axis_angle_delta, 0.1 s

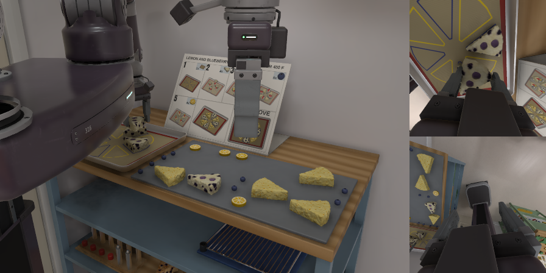R 347 -33 325, 0 0 -100, 0 -100 0, 94. L -15 624 76, 1 -1 -100, 77 64 0, 66. Base. Camera 342 -503 480, -10 92 -37, 99 11 -1

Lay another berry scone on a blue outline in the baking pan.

right position: 0.0 0.0 0.0
left position: -5.1 1.5 -0.3; rotation: 0.04 0.03 1.00 13.6; gripper: 5.7
base: 0.0 0.0 0.0
